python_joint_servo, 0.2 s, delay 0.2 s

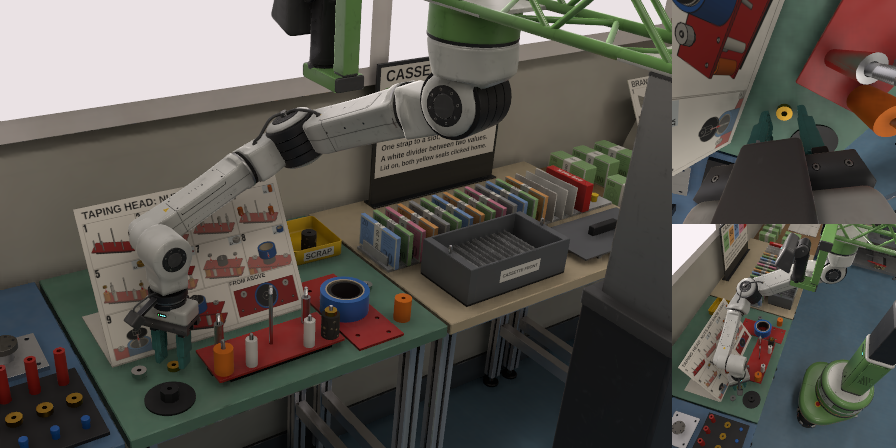R joints -15 67 -108 73 -108 67 -32, 590 415 27, 0 0 -100, -79 -61 0, 37. Torso joints 563. Base. Camera -572 830 931, 74 -49 -46, -54 -84 4
arm.servo_j([-0.259, 1.175, -1.892, 1.278, -1.883, 1.170, -0.566])
arm.gripper.move(0.037)
torso.move(0.563)
base.move(0.000, 0.000, 0.000)

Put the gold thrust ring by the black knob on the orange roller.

arm.servo_j([-0.263, 1.167, -1.895, 1.264, -1.887, 1.160, -0.571])
